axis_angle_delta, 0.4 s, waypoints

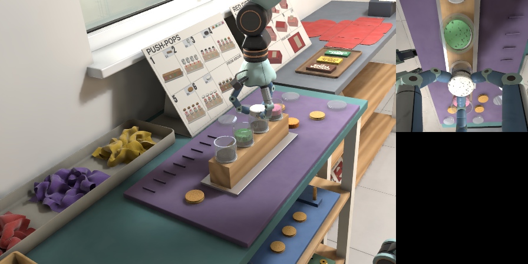R 409 104 132, 0 0 -100, 83 -55 0, 39, tips 0 -29 134, 24 12 133, -23 12 132. Base. Camera -99 985 651, 55 -68 -48, -81 -58 -10

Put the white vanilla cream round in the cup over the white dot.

position: 0.0 0.0 0.0; gripper: 4.3; thumb: 0.0 -0.3 0.0; index: 0.3 0.1 0.0; middle: -0.2 0.2 0.0
